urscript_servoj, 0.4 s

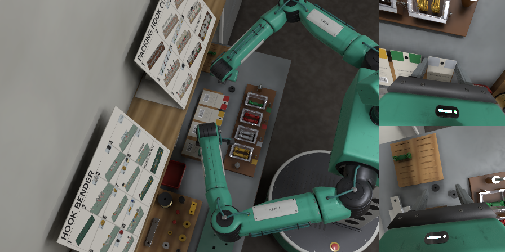R joints 85 33 -103 91 73 -97 -29, 617 -241 66, 0 -43 -90, -100 0 0, 70. L joints 77 30 -95 93 -102 79 -114, 593 110 23, 0 0 -100, -1 100 0, 69. Torso joints 598. Base. Camera 387 742 1755, 17 -38 -91, -95 -31 -4
servoj([1.4906, 0.5698, -1.7918, 1.5936, 1.2737, -1.6958, -0.5144]) # right
rq_move(92) # right
servoj([1.3428, 0.5201, -1.6520, 1.6272, -1.7842, 1.3859, -1.9954]) # left
rq_move(94) # left
set_torso([0.598])
set_base([0.000, 0.000, 0.0000])

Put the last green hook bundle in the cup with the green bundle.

servoj([1.4929, 0.4895, -1.8843, 1.2926, 1.1475, -1.7201, -0.7183]) # right
rq_move(116) # left
set_base([0.000, 0.000, 0.0001])
